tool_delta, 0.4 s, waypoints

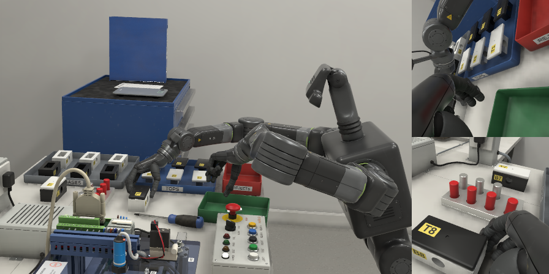R -175 590 1517, -4 85 -53, -100 -7 -3, 44, tips 15 18 124, 21 78 126, 4 76 125, -12 70 122, -28 85 110. L 62 525 1439, -33 94 -1, 50 17 -85, 73, tips 15 -3 124, 23 -91 126, 6 -91 125, -10 -41 66, -21 -39 60. Camera 614, 1 25 97, 100 -4 0

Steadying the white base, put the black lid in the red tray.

R500500500500500500485t503538487i499475494m500483494r500500500 L448465508495514469490t500495500i500502500m500504500r500501500l500500500
